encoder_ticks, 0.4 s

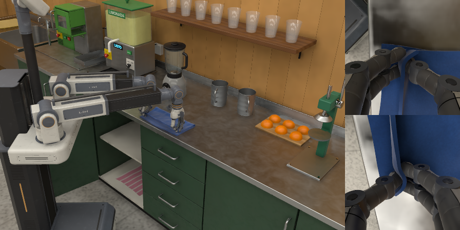R joints -20 90 270 1 -88 -25, 708 70 926, 3 3 -100, 71 70 4, 0, tips 0 -7 146, 12 4 148, -12 4 147. L joints 6 90 82 -11 -98 -142, 511 263 926, -16 17 -97, 71 70 0, 0, tips 0 6 146, 12 -4 147, -12 -5 147. Torso joints 655. Camera 628 -1809 2073, 2 87 -49, 100 -2 1
1825,3078,270,2062,1044,1763,0,0,-7,146,12,4,148,-12,4,147,2115,3071,82,1927,930,432,0,0,6,146,12,-4,147,-12,-5,147,655

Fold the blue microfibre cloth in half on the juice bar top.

1825,3081,272,2062,1039,1762,0,0,16,133,12,-16,138,-12,-14,138,2115,3075,84,1927,924,431,0,0,-17,133,12,14,137,-12,14,137,655
